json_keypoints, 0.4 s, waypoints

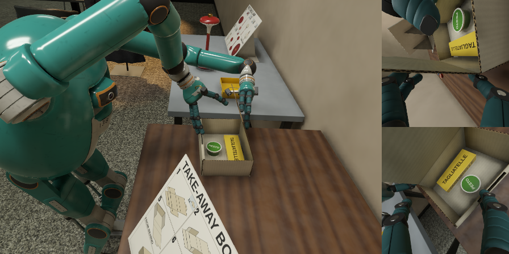R 498 71 113, 62 -12 -77, -61 -70 -38, 126, tips 0 -75 146, 12 74 148, -12 77 146. L 619 65 118, -8 -92 -39, 27 36 -89, 95, tips 0 54 146, 12 -62 146, -12 -53 147. Base. Camera 418 -649 637, 1 78 -63, 100 3 5
{"right": {"points": [423.6, 85.6, 206.2, 542.8, 121.8, 141.2, 453.7, 20.2, 85.5], "thumb": [0.0, -75.1, 145.5], "index": [11.5, 73.5, 147.7], "middle": [-11.5, 77.2, 146.1]}, "left": {"points": [628.9, 175.4, 165.0, 635.1, 85.9, 66.8, 603.8, 44.9, 169.1], "thumb": [0.0, 54.0, 145.5], "index": [11.5, -62.0, 145.6], "middle": [-11.5, -53.3, 146.8]}, "base": [0.0, 0.0, 0.000]}

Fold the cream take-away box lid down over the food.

{"right": {"points": [422.1, 82.1, 200.0, 542.6, 120.6, 139.1, 456.2, 20.0, 78.8], "thumb": [0.0, -74.9, 145.7], "index": [11.5, 76.5, 146.7], "middle": [-11.5, 72.0, 147.9]}, "left": {"points": [628.7, 163.4, 161.2, 636.1, 67.2, 70.8, 560.9, 50.4, 150.8], "thumb": [0.0, 53.9, 145.4], "index": [11.5, -53.4, 147.0], "middle": [-11.5, -53.2, 146.6]}, "base": [0.0, 0.1, 0.000]}
